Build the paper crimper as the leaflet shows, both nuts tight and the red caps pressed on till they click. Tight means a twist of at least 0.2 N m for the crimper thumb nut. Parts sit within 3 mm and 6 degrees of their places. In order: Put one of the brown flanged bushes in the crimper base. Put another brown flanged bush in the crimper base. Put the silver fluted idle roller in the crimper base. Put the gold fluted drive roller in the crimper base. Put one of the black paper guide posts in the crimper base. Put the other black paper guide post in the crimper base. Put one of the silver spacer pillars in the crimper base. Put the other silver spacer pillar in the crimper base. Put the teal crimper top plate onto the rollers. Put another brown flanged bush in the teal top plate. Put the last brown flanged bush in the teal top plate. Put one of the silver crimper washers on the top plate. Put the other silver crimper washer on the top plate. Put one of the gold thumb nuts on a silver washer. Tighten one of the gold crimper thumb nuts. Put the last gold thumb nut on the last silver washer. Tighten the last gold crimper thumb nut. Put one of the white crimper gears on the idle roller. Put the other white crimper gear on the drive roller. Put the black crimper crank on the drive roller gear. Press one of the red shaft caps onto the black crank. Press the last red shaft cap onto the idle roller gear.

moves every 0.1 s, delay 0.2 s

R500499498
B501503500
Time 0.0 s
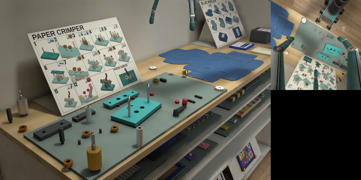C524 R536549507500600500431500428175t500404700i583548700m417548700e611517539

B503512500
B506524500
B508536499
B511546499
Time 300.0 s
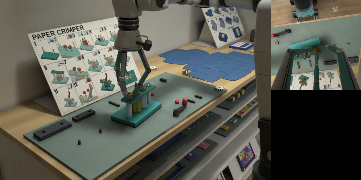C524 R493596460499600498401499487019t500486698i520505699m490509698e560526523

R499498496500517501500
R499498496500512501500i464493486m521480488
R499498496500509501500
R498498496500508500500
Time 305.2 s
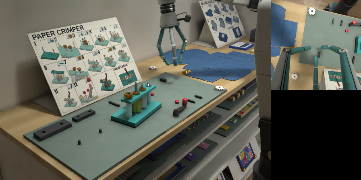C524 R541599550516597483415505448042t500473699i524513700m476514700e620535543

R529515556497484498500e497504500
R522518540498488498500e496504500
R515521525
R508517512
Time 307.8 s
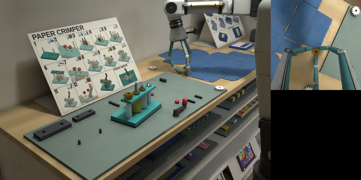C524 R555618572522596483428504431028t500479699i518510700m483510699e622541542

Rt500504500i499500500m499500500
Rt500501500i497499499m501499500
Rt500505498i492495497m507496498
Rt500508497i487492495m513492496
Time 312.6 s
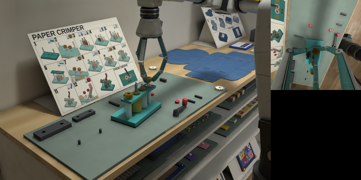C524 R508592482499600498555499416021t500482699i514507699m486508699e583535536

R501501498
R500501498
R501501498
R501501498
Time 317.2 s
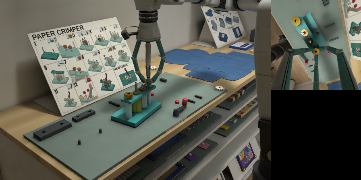C524 R510594482502600502507498600020t500483698i515508699m487509698e581532536

R500499498
hold
hold
hold
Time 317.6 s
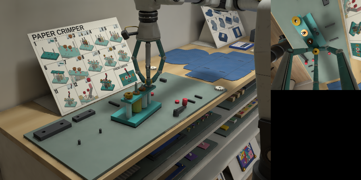C524 R510594483502600502507498600020t500483698i515508699m486508698e581532536

R501500497500499500500t500509497i488492495m510489495
R502500496499497500500t500503499i496498499m503497499
R502498495499488500500t500499500i501500500m499500500
R501495495499477499500t500498500i501500500m499500500
R501495496500459499500t500497500i501499500m498500500
R500496497500443500500t500497500i501499499m498501500
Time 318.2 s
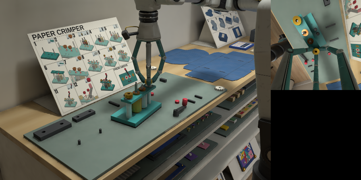C524 R511594482501600501500499600024t500483698i517510700m486510699e581532536

R500498498500432500500t500499500m498501500
R500499499500427500500i500499499
R500499500500425500500e505502502
R500499500500425500500
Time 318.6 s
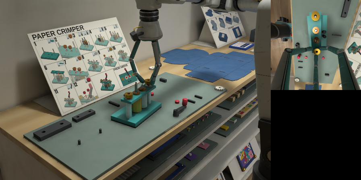C524 R511593482501600502441499581028t500480698i518510699m483510699e581533536

R500498500500425500500
R501499499500425500500
R500499499501425500500
R500499499501425500500
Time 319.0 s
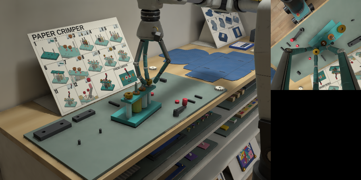C524 R510593483499600502400499509029t500480698i518510699m482510699e583534536

R500499499501425500500e504502501
R500499499500425500500
R500499499500424499500
R500499499500424500500t500499501i502502501m499501500
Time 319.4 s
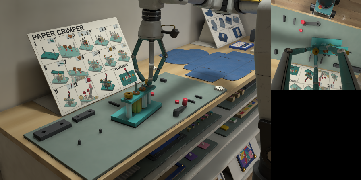C524 R509593484498600501428499431029t500480698i518510699m482511699e584535536

R499499499500425500500t500498501
R499498499500425500500t500498501m498501501
R499498499501425500500e498501499
R499498499501424500500t500499500
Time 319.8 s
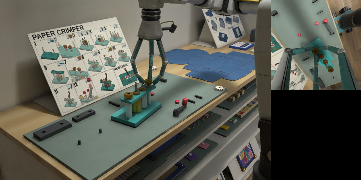C524 R509593483498600499505499400031t500479699i520511700m481511699e584537536

R499499498500425500500t500499500
R500500498500425500500
R500502498500425500500
R500504499500429500500e499503499
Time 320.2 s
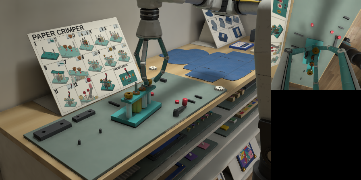C524 R508593482500600498579499438033t500477699i520511700m480512700e583537536

R500504499500448500500
hold
hold
hold
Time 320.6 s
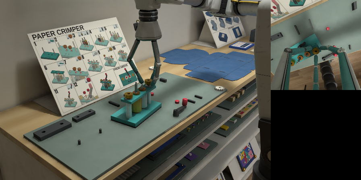C524 R509594482501600498600499506034t500477699i520511700m480512700e582538536

hold
hold
R500498499t500504501i495497500m505497500
R499498499500503500500
R499498499500511500500t500505500i495497500m505497500
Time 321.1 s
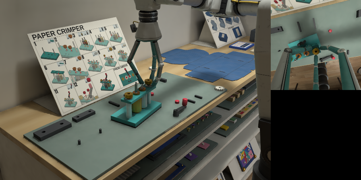C524 R509595481501600498599499511033t500477699i520511700m480512700e582538536

R500498499500523500500t500506500i499500500m505497500
R500498498501541500500t500506499m505497499
R500498498501557500500t500503499i495497498m504497498
R500498499500568500500t500508497i487493496m509492496
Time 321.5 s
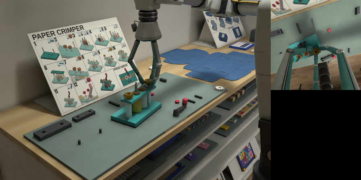C524 R509594482501600498600499496023t500482700i517509700m486510700e582538536

R501499499500573500500t500511496i483491494m512490495e506497503
R501498499500575500500i485492495m512490495
R500498499500575500500t500512495i485491494m514489494
R500498498500575500500t500514495i485490494m516489493
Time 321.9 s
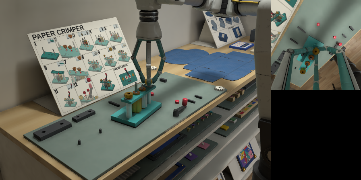C524 R508594482499600498570499428021t500483700i514509700m487509700e583537536

R500498498500575500500t500515494i483489492m518487492
R501498498500575500500t500516495i482488492
R501498498500576500500
R501498498500576500500e499496499
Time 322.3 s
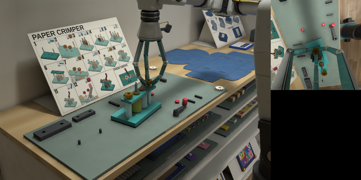C524 R508594483498600499492499400020t500483699i514509699m487509699e584537536

R501498498500576500500
R501498498500575500500
R501498498500575500500
R501498498500575500500
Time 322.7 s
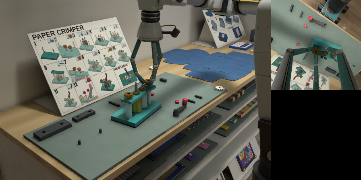C524 R509594484498600501419499441020t500483699i514509699m487509699e583536536

R501498498500575500500t500515495i483487493m518485492e498495499
R501498498500575500500
R501498498500575500500
R500498498500576500500
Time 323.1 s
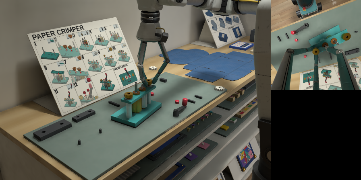C524 R510594484499600502402499522020t500483699i514509699m487509699e582535536

R500498498500576500500
R500498498500576500500
R500498498500571500500e501496501
R500498498500551500500
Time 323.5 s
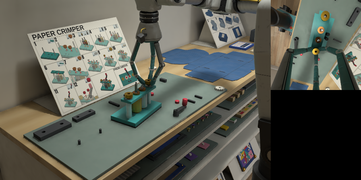C524 R510594483501600502453499588020t500483699i514508700m487509699e581535535

R500498498500529500500
Ri482487492m516485492
hold
hold
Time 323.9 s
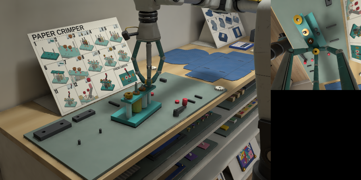C524 R510595483502600501506499600020t500483699i514508700m487509699e581533536

hold
R500498497500499500500t500508498i491493497m508492497
R500497497500496500500t500501500i500500501m500500501
R500495497500488500500t500499500i501500500m499500500
R501494497500477500500t500498500i501500500m499500500
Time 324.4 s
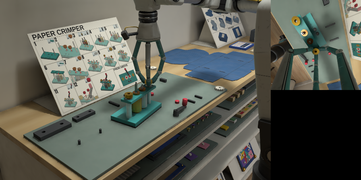C524 R510594482502600501507499600021t500483699i515509700m487509700e581533536

R500495498500459500500t500498500i502500499m499500499
R500497498500443500500t500497500i502500499m498501499
R500498498500432500500t500496500i504501499m495503499
R500499498500427500500m496502500e504502501
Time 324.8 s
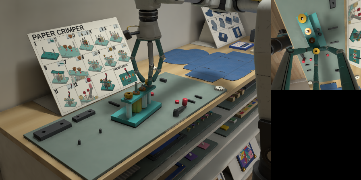C524 R511593482501600501477499597026t500481699i517511700m484510700e581534535

R500499499500426500500i502501500m497501500
R500499499500425500500
R500499499500425500500
R501499499501425500500
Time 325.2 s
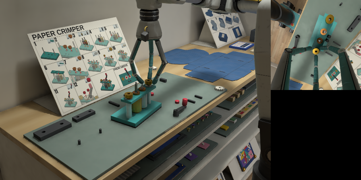C524 R510593483500600502413499549034t500477699i521512700m480512699e582534536

R501499499501425500500
R501499499501425500500
R501499500500425500500
R500500500500425500500e505502502
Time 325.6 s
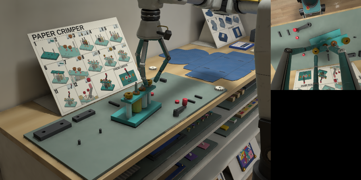C524 R509593484498600502406499467034t500477699i521512700m480512699e583536536

R500500499500424500500
R500499499500424500500
R500499499500425500500
R500499499501425500500
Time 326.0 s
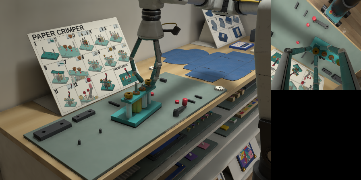C524 R509593483498600500463499407034t500477699i521512700m480512699e584537537

R499499499501425500500
R499498499501424500500e498500499
R499499498500425500500
R500499498500425500500
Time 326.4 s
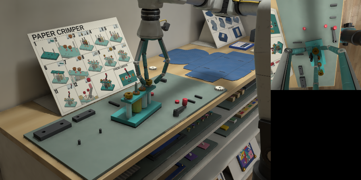C524 R508593483499600498546499411034t500477699i521512700m480512699e583538536

R500501498500425500500
R500503498500429500500
R500503499500448500500
hold
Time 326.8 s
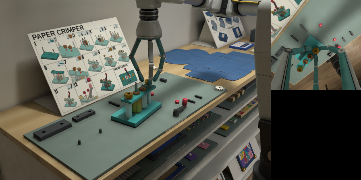C524 R509593482501600498597499476034t500477699i521512700m480512699e582539536

hold
hold
R500499498
hold
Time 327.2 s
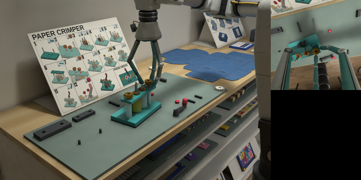C524 R509594482501600498599499511034t500477699i521512700m480512699e582539535

Rt500505500i496498500m504497500e502495501
R500498499500501500500e502490501
R500498499500507500500i496498500m504497500e505483503
R500499499500516500500t500505500i496498500m504498500
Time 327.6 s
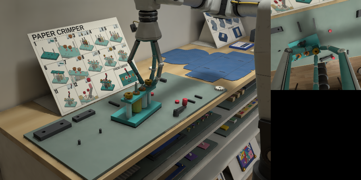C524 R509594482501600498599499511027t500481699i518510700m483510699e582538536

R500499499500531500500t500501500i495498500m504498500
R501500499500549500500i499500500m501500500e506494502
R501499499500564500500t500506498i492496497m507495497
R500499499501571500500t500513495i486492494m513490494
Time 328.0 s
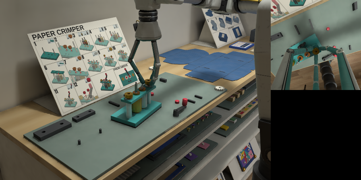C524 R509594482501600498598499481024t500481700i516509700m485510700e583534536

R500500499500574500500t500512496i487493495m512489495
R500500499500575500500
R501499498500576500500t500512497i487491495m513488495e505497502
R501499498500576500500t500513496i485489494m515487493
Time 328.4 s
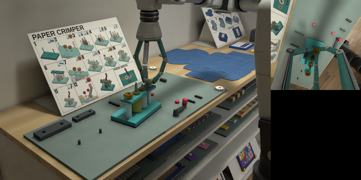C524 R508594483499600498553499415021t500483699i514509699m486510699e584534537

R500499498500575500500t500515495i484488493m517486492
R501499499500575500500
R501499499500575500500m516486493e502496501
R501499499500575500500m516485493
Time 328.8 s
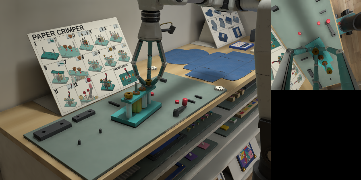C524 R508595483498600499471499404020t500483699i513508699m486509699e585533537

R501499498500575500500
R501499498500576500500
R501498498500576500500e496495498
R501498498500576500500
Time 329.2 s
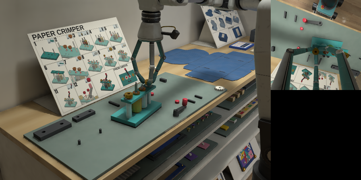C524 R509595484498600501409499459020t500483699i513509699m486509699e584531537

R500498498500575500500
R500498498500575500500i485488493m516484492
R501498499500575500500e498495499
R501498499500575500500
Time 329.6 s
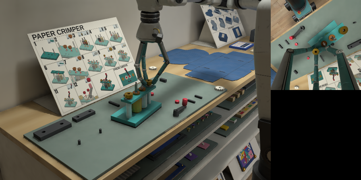C524 R510595484500600503409499542020t500483699i513509699m486509699e582530536

R501498499500575500500
R501499498500575500500
R501499498500563500500m514484493
R501499498500540500500
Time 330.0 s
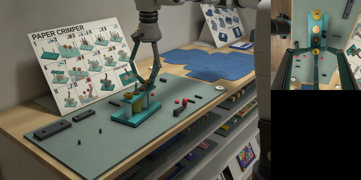C524 R510595483502600502472499596020t500483699i514508699m487509699e582529536

R501498498500519500500
hold
hold
hold
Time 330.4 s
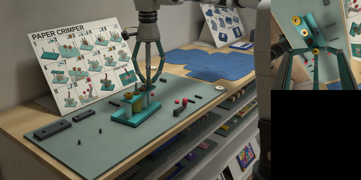C524 R510595483502600501507499600020t500483699i514508699m487509699e582528536

R500499498500499500500t500512497i489492496m511488495
R500498498500496500500t500504499i496497499m504496499
R500496498500488500500t500499500i501500500m499500500
R500494498500477500500t500499500i501501500m499501500e501496500
R500494498500459500500t500498500i502500500m499501500e501498500
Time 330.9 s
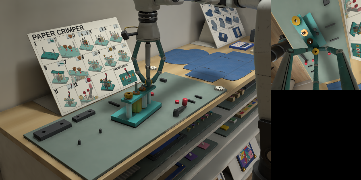C524 R510594483502600501503499600022t500482699i514509699m486509699e582528536

R500496498500443500500t500498500i502500500m498501500e504500502
R501498498500432500500t500497500i503501500m497501500
R501499498500427500500i502501499
R501499498500425500500i502502500m497501500
